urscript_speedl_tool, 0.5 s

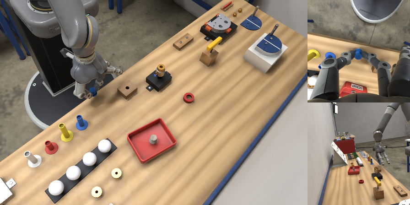R -151 754 491, 0 100 0, 56 0 83, 15, tips 0 -22 176, 30 119 162, 0 17 178, -30 119 162. Camera 809, 8 86 51, 100 -9 0

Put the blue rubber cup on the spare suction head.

speedl(in_tool([-0.084, 0.117, -0.142, 0.00, 0.01, -0.11]), a=5)
rq_move(254)
set_thumb([0.000, 0.004, -0.001])
set_index([0.000, -0.026, 0.017])
set_middle([0.000, -0.003, -0.001])
set_ring([0.000, -0.025, 0.017])
